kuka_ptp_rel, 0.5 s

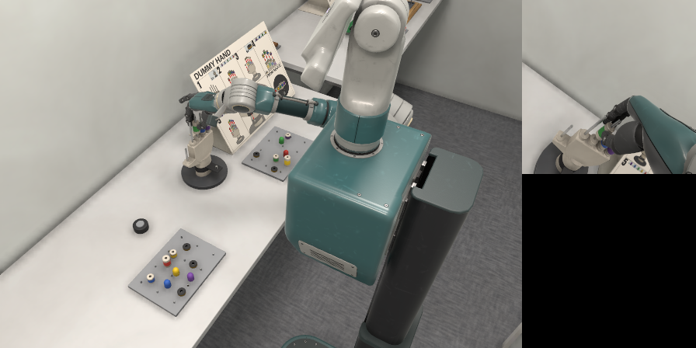R joints 18 47 -22 112 21 -62 36, 582 -259 976, 28 -5 -96, 96 -2 28, 12, tips 15 43 123, 22 70 128, 3 70 129, -16 134 108, -35 118 92. Torso joints 777. Base. Camera -84 523 1809, 35 -60 -71, -86 -50 0

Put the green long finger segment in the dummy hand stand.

PTP_REL {A1 -0.80, A2 -0.50, A3 -0.24, A4 -0.53, A5 -1.03, A6 0.98, A7 0.22}
GRIP(0.0)
